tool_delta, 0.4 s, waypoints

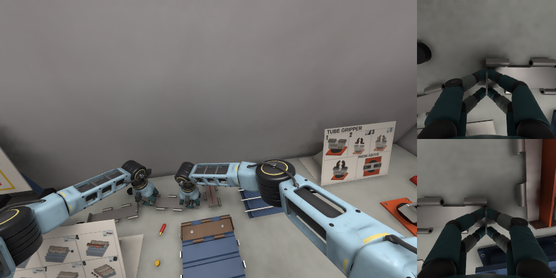R -80 679 329, 0 100 0, 100 0 -6, 0, tips 19 -7 130, 19 6 130, -19 6 130, -19 -7 130. L -278 679 341, 0 100 0, 100 0 -6, 0, tips 19 7 130, 19 -6 131, -19 -6 131, -19 7 131. Base. Camera 708, 0 66 75, 100 0 0

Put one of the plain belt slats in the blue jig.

R486533438501500497500t500522487i500471479m500471479r500532478 L480534437500500497500t500481488i500531478m500531477r500469478 B500500500
